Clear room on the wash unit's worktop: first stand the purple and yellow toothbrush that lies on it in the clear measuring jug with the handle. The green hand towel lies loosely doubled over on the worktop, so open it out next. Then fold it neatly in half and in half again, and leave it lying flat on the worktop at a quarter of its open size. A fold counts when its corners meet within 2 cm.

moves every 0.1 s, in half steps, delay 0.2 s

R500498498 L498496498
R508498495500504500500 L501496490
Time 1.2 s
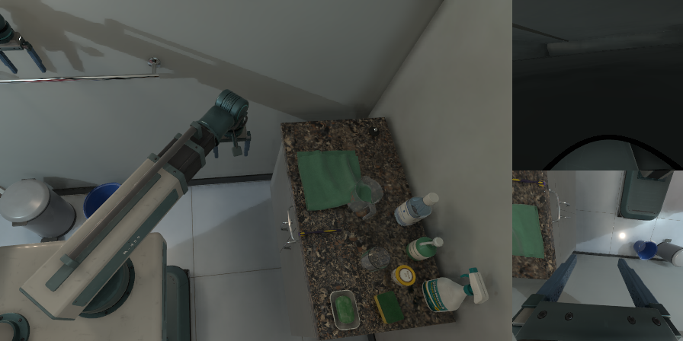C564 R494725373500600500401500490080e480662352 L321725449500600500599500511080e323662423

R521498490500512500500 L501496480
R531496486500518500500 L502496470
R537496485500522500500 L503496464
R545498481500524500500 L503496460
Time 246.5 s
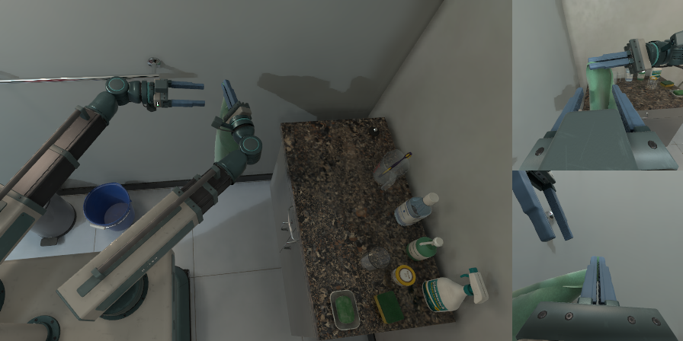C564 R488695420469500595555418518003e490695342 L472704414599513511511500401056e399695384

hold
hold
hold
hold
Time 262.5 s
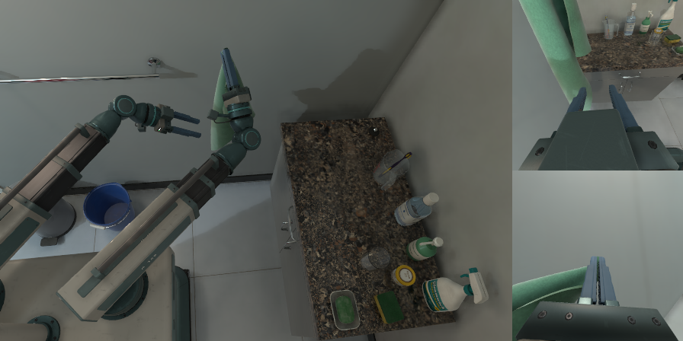C564 R488663420473449581548420465003e488695349 L467730399582556512514500401044e403695370

L507474509501498488495
L507472511503498488505
L507472509503500488490
L509470509503500486500
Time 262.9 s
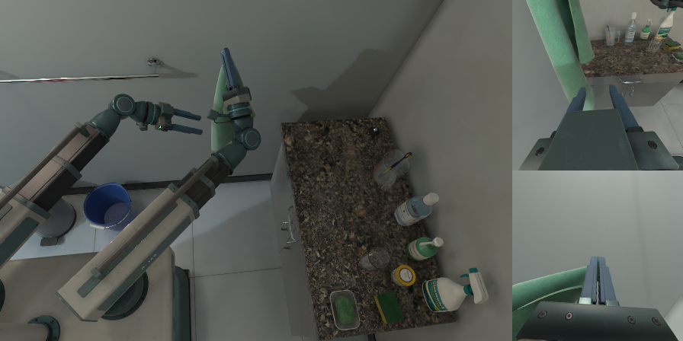C564 R488663420473449581548420465003e488695349 L469727401586550513515500401046e402695371

L509468509503498486500
L509468509501498486500
L508470507501498486496
L507470509503498488500
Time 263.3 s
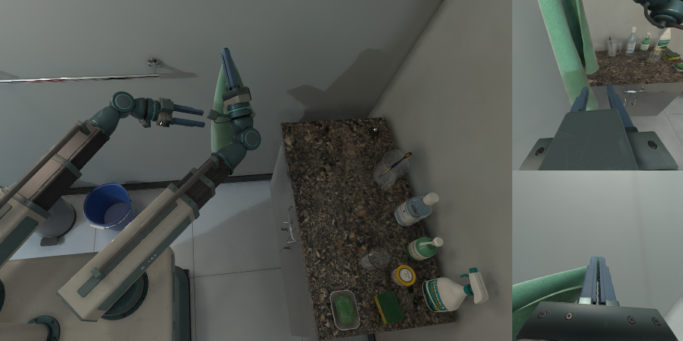C564 R488663420473449581548420465003e488695349 L471721404590541515516500401036e402695373

L506472506503498488500
L506476504503498490500
L504480502503500492500
L500486500
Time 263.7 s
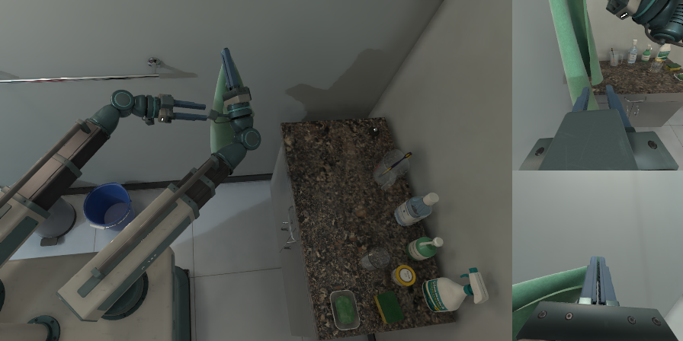C564 R488663420473449581548420465003e488695349 L473716406593532517518500402032e402695374

L498492500500500498503
hold
hold
hold
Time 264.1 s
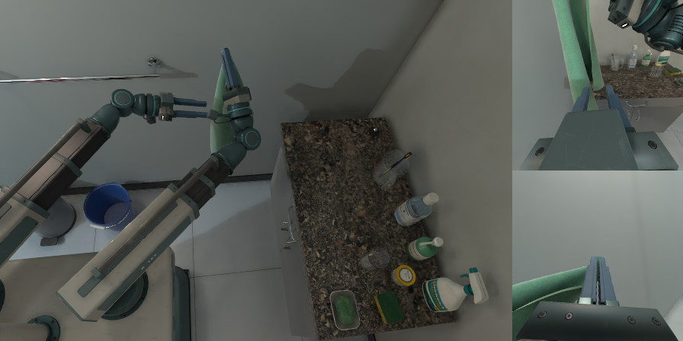C564 R488663420473449581548420465003e488695349 L474713407594529517518500402032e402695374

L498496496500500500495
hold
hold
L496498498500500500505
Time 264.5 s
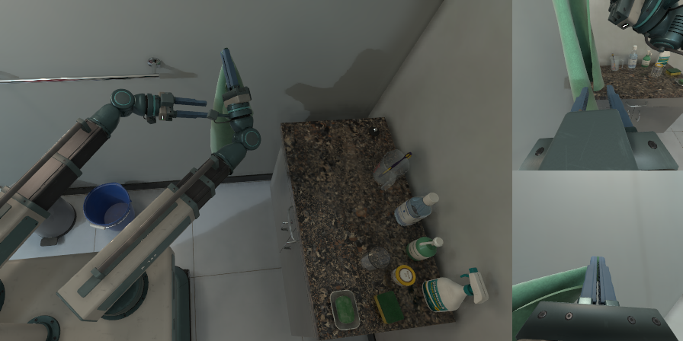C564 R488663420473449581548420465003e488695349 L474713407594528517518500402035e402695374

hold
hold
L498496498
L502496498
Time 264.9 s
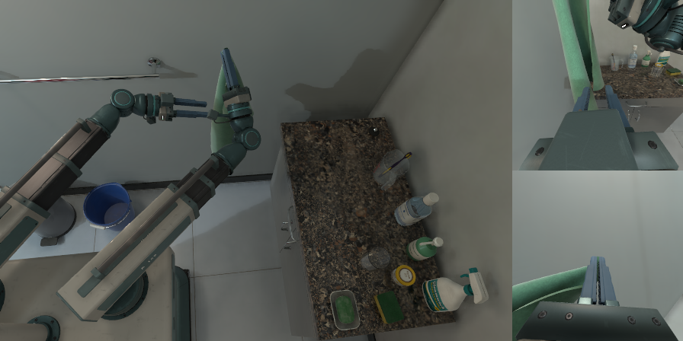C564 R488663420473449581548420465003e488695349 L474713407594529517518500402030e402695374

L508494501
L514494503500502500495
L516494505
L518492505500502498492
L522492506500504498500
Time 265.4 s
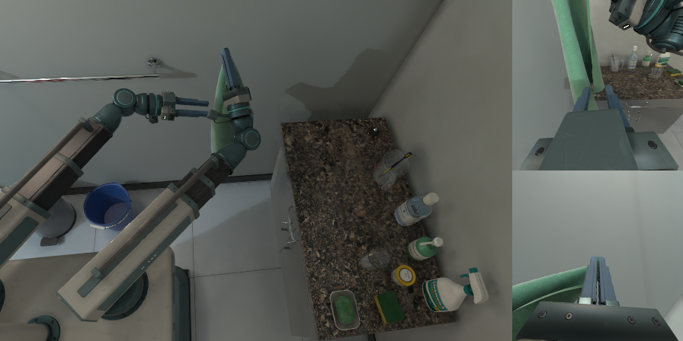C564 R488663420473449581548420465003e488695349 L476713407595528516517500401030e404695375

L524494506
L524494504502502500500
L524494502502502500500
L526496500500504500500
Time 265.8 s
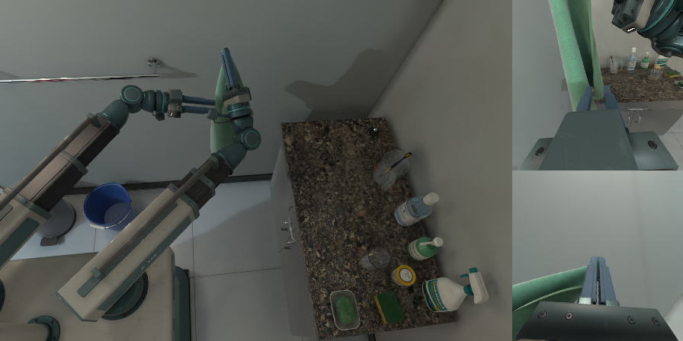C564 R488663420473449581548420465003e488695349 L481713409595527514515500401022e409695379

L524498500
L522498500500502502500
L522498500
L520498501500502502500
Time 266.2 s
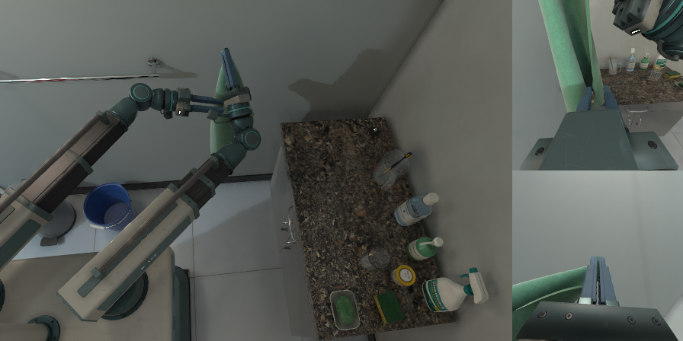C564 R488663420473449581548420465003e488695349 L487713410595527512513500401022e414695381

L518500501
L516500499500502502500
L510498497500502502497
L502496498500500500500
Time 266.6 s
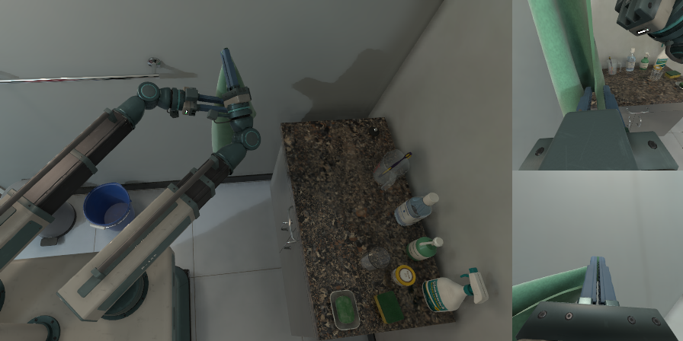C564 R488663420473449581548420465003e488695349 L492713411595528511511500401022e419695383

hold
hold
hold
hold
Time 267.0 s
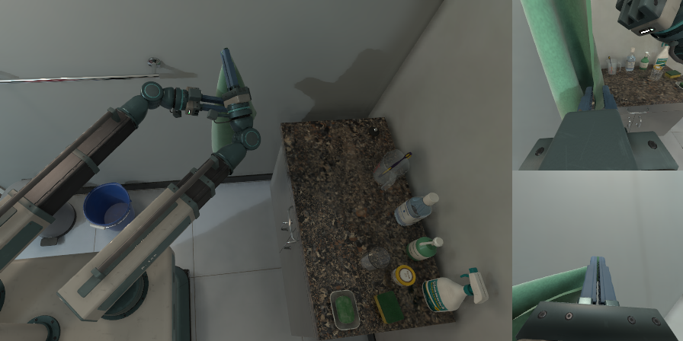C564 R488663420473449581548420465003e488695349 L494713411595529511511500401019e420695383

hold
L498496498500500500505
hold
hold
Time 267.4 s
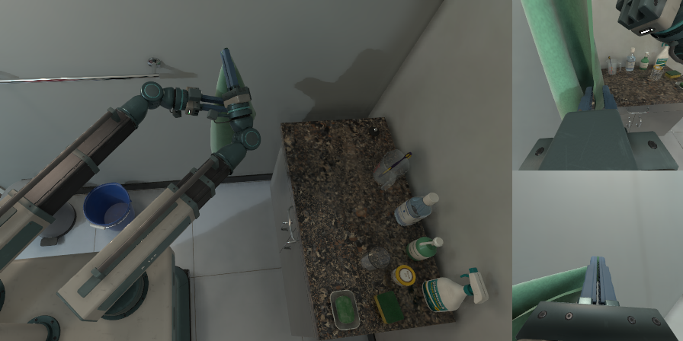C564 R488663420473449581548420465003e488695349 L494713411595529511511500401019e420695383

hold
L498496496500500500497
hold
L498496498500500500497
